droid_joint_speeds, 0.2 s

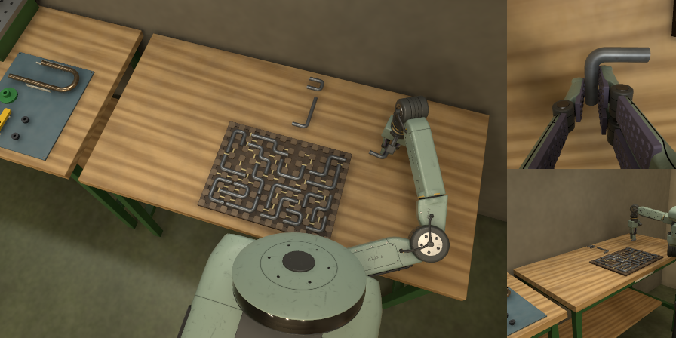R joints 68 105 -75 92 -75 104 -142, 709 -183 69, 0 -1 -100, 18 98 -1, 13. Torso joints 578. Base. Camera 8 12 1332, 36 15 -92, 31 -95 -3

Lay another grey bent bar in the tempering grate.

[0.02, 0.10, -0.05, 0.16, 0.18, -0.09, 0.82, 1.00, 0.013, 0.000, 0.000, 0.00]
